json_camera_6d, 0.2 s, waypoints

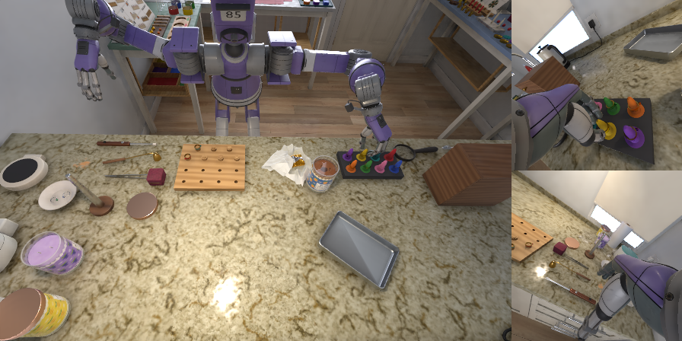R -509 -285 775, -3 58 81, -7 81 -58, 96, tips 15 -12 123, 21 106 124, 4 106 125, -13 107 122. L 407 -77 838, -4 58 81, -65 -63 42, 19, tips 14 -30 124, 24 -66 125, 6 -62 125, -10 -43 56. Base. Camera 694, 4 -58 -82
{"right": {"position": [-0.509, -0.285, 0.775], "rotation": [0.997, 0.075, -0.011, -0.067, 0.811, -0.581], "gripper": 0.096, "thumb": [0.015, -0.012, 0.123], "index": [0.021, 0.106, 0.124], "middle": [0.004, 0.106, 0.125], "ring": [-0.013, 0.107, 0.122]}, "left": {"position": [0.407, -0.077, 0.838], "rotation": [-0.762, 0.510, -0.399, -0.647, -0.634, 0.424], "gripper": 0.019, "thumb": [0.014, -0.030, 0.124], "index": [0.024, -0.066, 0.125], "middle": [0.006, -0.062, 0.125], "ring": [-0.010, -0.043, 0.056]}, "base": [0.000, 0.000, 0.000]}

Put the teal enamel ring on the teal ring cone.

{"right": {"position": [-0.509, -0.285, 0.775], "rotation": [0.998, 0.064, -0.002, -0.053, 0.814, -0.578], "gripper": 0.096, "thumb": [0.015, -0.012, 0.123], "index": [0.021, 0.106, 0.124], "middle": [0.004, 0.106, 0.125], "ring": [-0.013, 0.107, 0.122]}, "left": {"position": [0.398, -0.094, 0.820], "rotation": [-0.767, 0.505, -0.394, -0.640, -0.639, 0.427], "gripper": 0.038, "thumb": [0.015, -0.020, 0.124], "index": [0.024, -0.073, 0.125], "middle": [0.006, -0.074, 0.125], "ring": [-0.010, -0.041, 0.062]}, "base": [0.000, 0.000, 0.000]}
